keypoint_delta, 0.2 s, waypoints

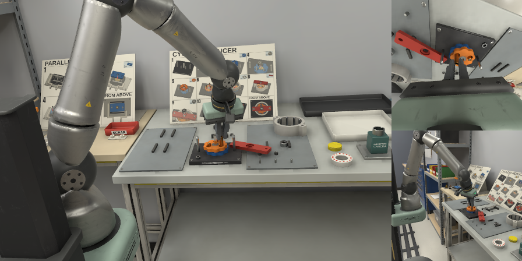R 36 447 1013, -8 93 36, -98 0 -21, 9. Base. Camera 518, -4 39 92, 100 10 0

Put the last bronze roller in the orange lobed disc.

R500506500491500498509500502 B500500500
